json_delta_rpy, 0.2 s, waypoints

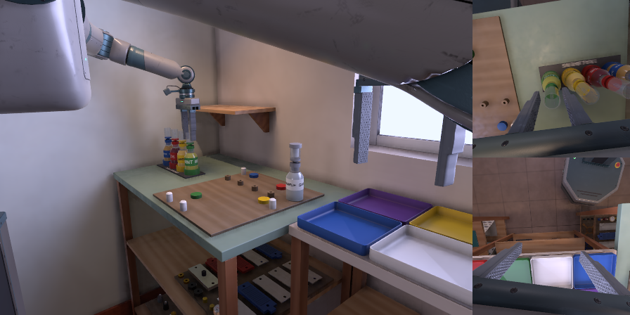R 541 -324 252, 0 0 -100, 0 100 0, 128. L 493 620 170, 0 0 -100, -21 98 0, 49. Base. Camera 133 -619 374, 41 88 -23, 90 -43 -3

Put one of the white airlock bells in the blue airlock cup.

{"right": {"position": {"x": 0.3, "y": 0.3, "z": -0.2}}, "left": {"position": {"x": -0.2, "y": 0.1, "z": -0.6}}}
